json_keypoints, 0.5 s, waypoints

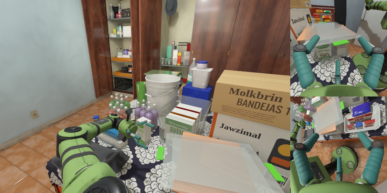R 448 -52 444, 21 73 -65, 93 -36 -10, 102. L 251 524 244, 54 -84 1, -73 -46 50, 102. Camera 82 87 627, 32 87 -37, 94 -34 0
{"right": {"points": [422.6, -139.8, 522.5, 391.8, -30.4, 450.4, 504.9, -74.6, 438.4]}, "left": {"points": [186.7, 625.4, 242.9, 206.5, 496.1, 274.6, 295.7, 552.2, 213.3]}}

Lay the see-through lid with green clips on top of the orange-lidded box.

{"done": true}
